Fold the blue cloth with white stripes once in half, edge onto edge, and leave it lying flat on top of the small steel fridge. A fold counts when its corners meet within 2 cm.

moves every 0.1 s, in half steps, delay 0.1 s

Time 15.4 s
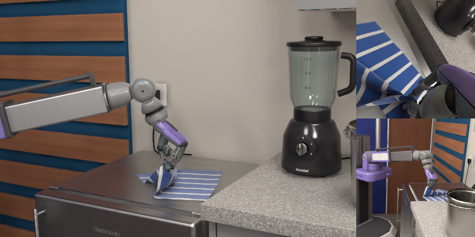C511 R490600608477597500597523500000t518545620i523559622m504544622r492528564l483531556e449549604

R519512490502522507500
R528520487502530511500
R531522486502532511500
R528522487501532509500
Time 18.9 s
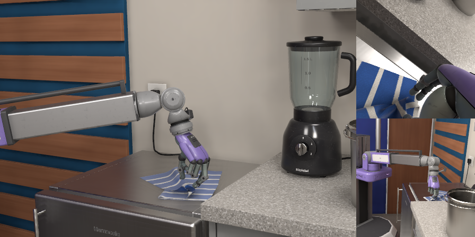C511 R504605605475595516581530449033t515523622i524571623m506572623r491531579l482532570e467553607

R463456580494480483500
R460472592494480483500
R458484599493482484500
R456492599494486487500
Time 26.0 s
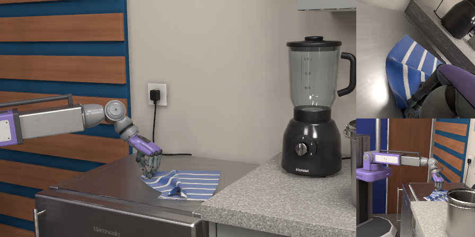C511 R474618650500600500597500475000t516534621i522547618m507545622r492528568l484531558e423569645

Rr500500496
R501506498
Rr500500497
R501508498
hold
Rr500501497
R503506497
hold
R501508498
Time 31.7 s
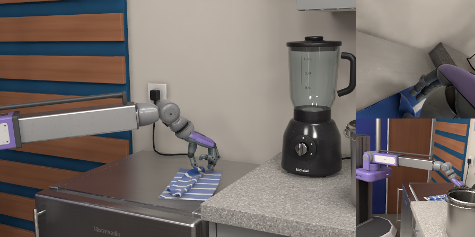C511 R517616660505600501595495529029t515525622i524570623m506570623r492532578l482532570e465568641

R498490499
R498480499
R500462500
R500448500500502500500
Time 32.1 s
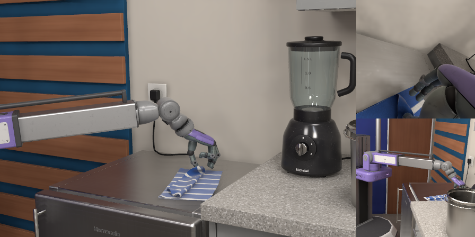C511 R517613660505600501595495529029t515525622i524570623m506570623r492532578l482532570e465567641

R498448495500512500500
R492462488499522502500
R487476484501528503500
R484484481501532503500
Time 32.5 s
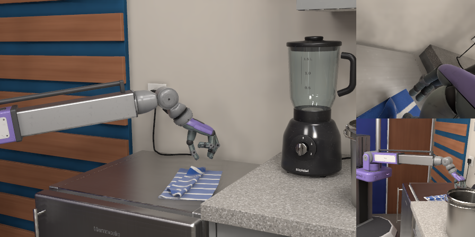C511 R516605659504600501598496520029t515525622i524570623m506570623r492532578l482532570e464559642

R481490476499534502500
R480494473499534502500
R477500470499534502500
R476504467499534502500
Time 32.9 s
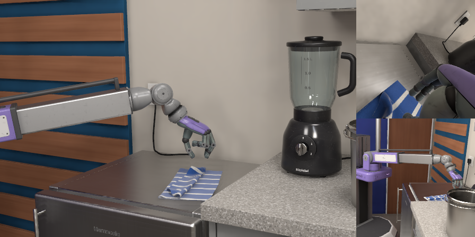C511 R512603653503600501600497494029t515525622i524570623m506570623r492532578l482532570e459557644

R473508464499534504500
R470510461500534504500
R469512458500532504500
R472512461499526502500
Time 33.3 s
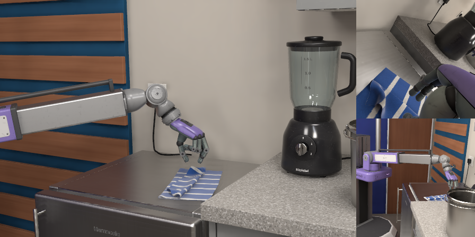C511 R507606646501600501596500471029t515525622i524570623m506570623r492532578l482532570e454559643

R483508476499516502500
R493502491
hold
hold
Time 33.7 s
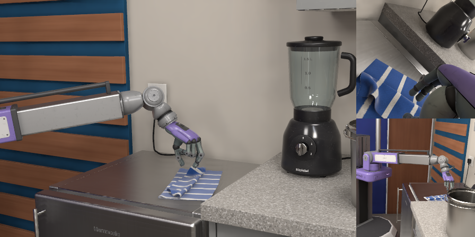C511 R505607643500600500593500464029t515525622i524570623m506570623r492532578l482532570e453560643

R491514501498502499500
R486532503498504499500
R488538504498504499500
R491532501500504500500
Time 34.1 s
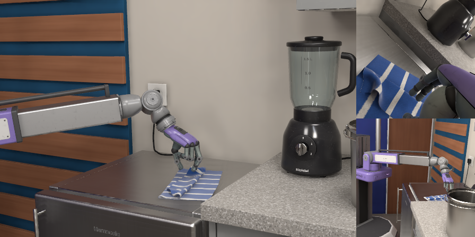C511 R503611644500600500593500463029t515525622i524570623m506570623r492532578l482532570e452562644

R494526498
R496520499
R501512498
hold
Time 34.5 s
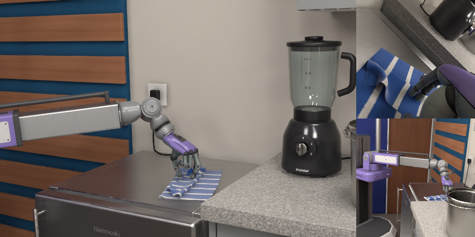C511 R503617644500600499592500461029t515525622i524570623m506570623r492532578l482532570e451568644

R499498497
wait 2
Ri500502500m500499500
Rt500503500i500499500m500496500
Rt500504500i500498500m500495500
Rt500504500m500495500
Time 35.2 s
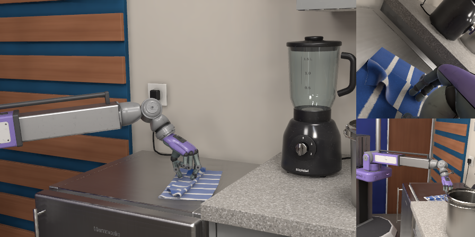C511 R503617644500600499592500461029t515526622i524570623m506569623r492532578l482532570e451568644

Rt500504500i500497500m500495500
Rt500504500m500495500
Ri500497500m500495500
Rt500504500i500497500m500495500
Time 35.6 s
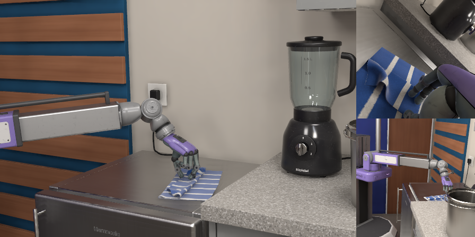C511 R503617644500600499592500461018t515531622i524567623m506562623r492532578l482532570e451568644

Rt500504500m500495500
Ri500497500m500495500
Rt500503500i500497500m500495500
Rt500503500i500497500m500495500
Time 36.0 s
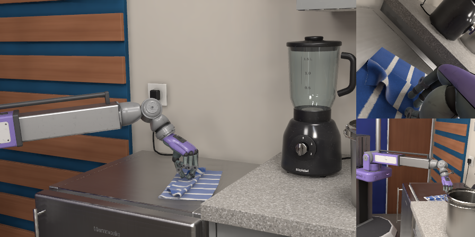C511 R503617644500600499592500461009t515536622i524563623m506555623r492532578l482532570e451568644

Rt500504501i500497500m500494500
Rt500504500i500496499m500494500
Rt500504500i500495499
Rt500505499
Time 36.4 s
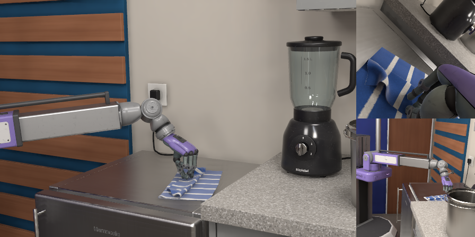C511 R503617644500600499592500461001t515539622i524560622m506549623r492532578l482532570e451568644

Rt499506499i500501500
Ri500498500
Rt499506500i500496499
hold
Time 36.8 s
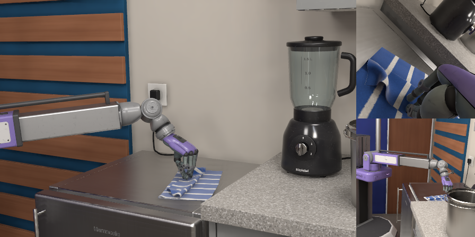C511 R503617644500600499592500461000t516541623i524557622m507549624r492532578l482532570e451568644

Rt499507499i500495499
Ri500495498
Ri499498500m499496498
Rt501513495i498496499m499492496r500499498l501500499
Rt502520491i497493498m498489494r500499496l501499496
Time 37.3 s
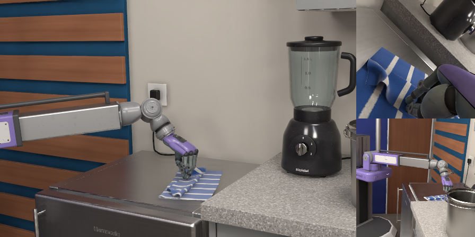C511 R503617644500600500592500461000t516543624i524552620m507550624r492531578l482532570e451568644

Rt502522489i498491496m498488493l502499496
Rr500499496l502499496
Rr500499496l502500496
Rr500499496l501499496
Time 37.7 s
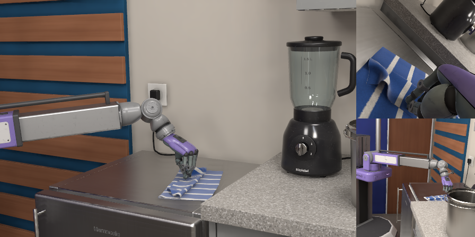C511 R503617644500600499592500461000t517547622i525552620m507546622r492530574l483531565e451568644

Ri496491497r500499496l501499496
Rr500499496l500499496
R501498498r500499496
Rr500499496
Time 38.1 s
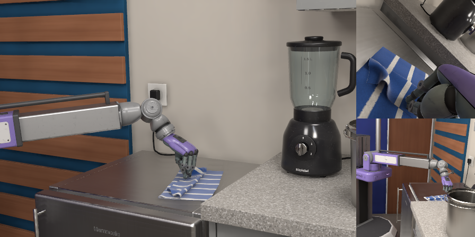C511 R503617644500600499592500461000t517546622i524552620m507546622r492529569l484530559e451568644

Rm498492496r500499496l500501499
Rr500500496l500501499
Rl500501499
Rr500500497
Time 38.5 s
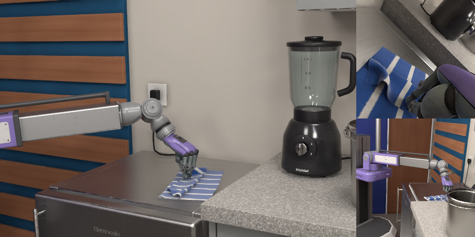C511 R503617644500600499592500461000t516546622i524551620m505545622r492528565l483531557e451568644

Rr500500497
hold
Rl501500500
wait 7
Rl500500501
Rt501511494i499497499m500498498r499501502l500500502
Rt500494499i500508502m501513501r500499505l500500505
Rt499480500i500513502m501520501r499501508l500501509
Rt499479501i500514502m501522501
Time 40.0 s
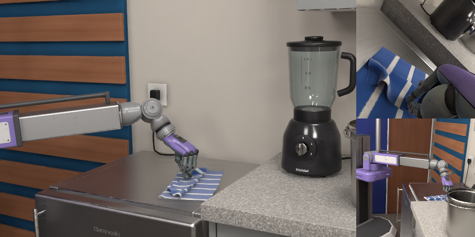C511 R503617644500600499592500461000t516545621i524556621m505551622r492528568l483531559e451568644

Ri500513501m501515500r500501505
Rt500493500r500501503l500500502
Ri499503500r500501503l500500502
Rr500501503l500500502
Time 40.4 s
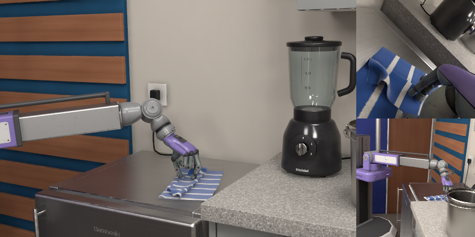C511 R503617644500600499592500461029t515526622i524570623m506570623r492530574l482531565e451568644

Rl500501502
Rr500501502l500501504
Rl500501504
hold
hold
R499496497
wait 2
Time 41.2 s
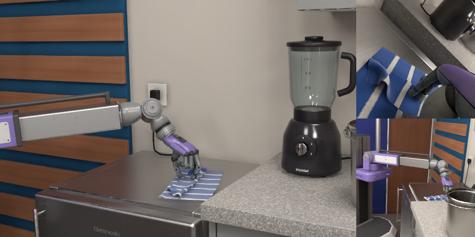C511 R503617644500600499592500461030t515525622i523570623m506570623r492531578l482532570e452568644

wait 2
R498500499
hold
R498502499
hold
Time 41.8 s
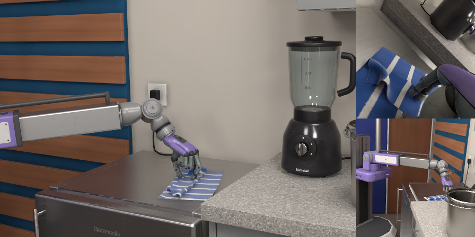C511 R503617644500600499592500461030t515525622i523570623m506570623r492531578l482532570e451568644

hold
hold
hold
R498500499
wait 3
Ri501500499
hold
Ri501501499
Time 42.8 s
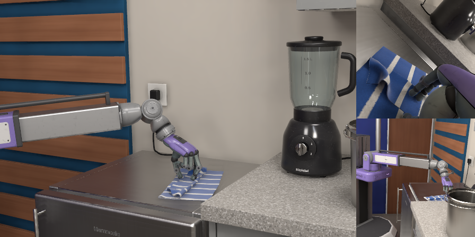C511 R503617644500600499592500461030t515525622i524570623m506570623r492531578l482532570e451569644

R499500497i500501500
Rt500502500i500502501m500499501
Rt500505500i500498501m500495500
Ri500496500
Rt500505500i500493500m500494500
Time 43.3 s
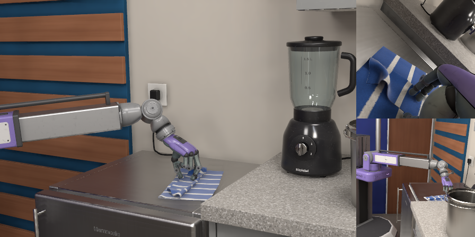C511 R503617644500600499592500461028t515527622i524571623m506569623r492531578l482532570e452569644

Rt500505500i500493500m500495500
Ri500494500m500495500
Rt500505500i500494499m500495500
Rt500505500i500495499m500495500
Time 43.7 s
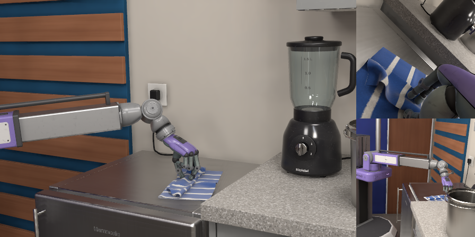C511 R503617644500600499592500461015t515532622i524563623m506563623r492531578l482532570e451569644

Ri500495499m500495500
Rt500505500i500495499m500495500
Rt500505500i500495499m500495500
Rt500505500i499495499m500495500
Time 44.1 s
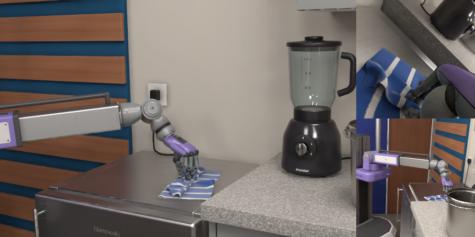C511 R503617644500600499592500461005t515537622i524557622m507557623r492531578l482532570e452569644

Rt500506499i499494498m500494499
Rt500507499m500494499
Rt500503499m500493500
Rt501508497i499499499m499496498
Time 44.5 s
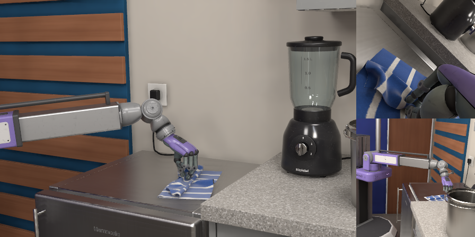C511 R503617644500600499592500461000t515538624i524552620m507553624r492531578l482532570e452568644

Rt502516494i498495498m498493496r500499496l500499498
Rt503523490i498492497m498490494l501499496
Rt503524490m499489494r500499496
Rt503523490i498492497r500499496l502500496
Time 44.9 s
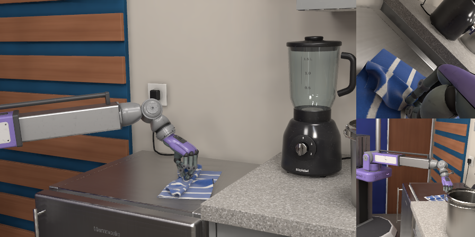C511 R503617644500600499592500461000t514539623i524550620m506552624r492531576l482531567e452569644

Rr500499496l502500496
Rr500499496
Rr500499496l501499496
Rr500499496l500499496
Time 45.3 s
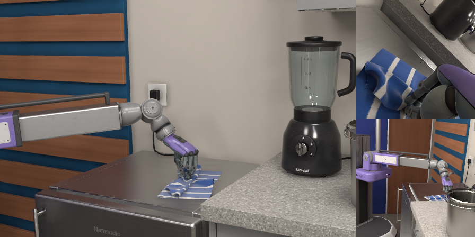C511 R503617643500600499592500461000t515539623i524550620m508552624r492529572l484531563e452569644

Rr500499496l500499496
Rr500499496
Rr500499496l500501498
R501502498r500500496
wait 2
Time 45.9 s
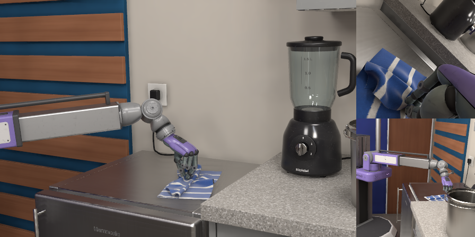C511 R503617643500600499592500461000t515539623i524550620m508552624r492529564l483531557e452569644

Rr500501498
hold
hold
R499498497
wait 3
Rt502522490i497493497m497490495
Rt501511494i499501500m498498497r499500503l501499504
Rt500495498i500513503m499511499r499501506l500500509
Rt500485499i501514502m499518499r499502512l500500511
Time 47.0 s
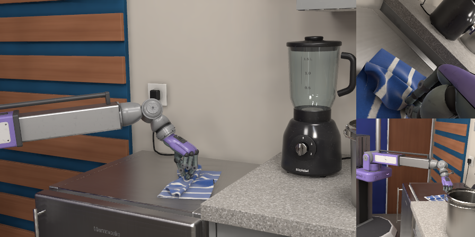C511 R503617643500600499592500461000t515540621i524554621m507555623r492529568l483531560e452568644

R498498499t500481500i500519502m499519500l499502510
Rt500487501i500512501m499511500r500502506
Rt500495500m500503500r500501502
Ri500501500l500501502
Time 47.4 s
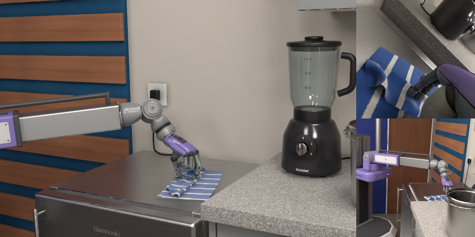C511 R503617643500600499592500461033t515523622i524571623m506572623r492531578l482532569e452569644

Rt500501500
hold
Rl500500501
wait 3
R501480503
R503464508502498501500
R506460517503486499500
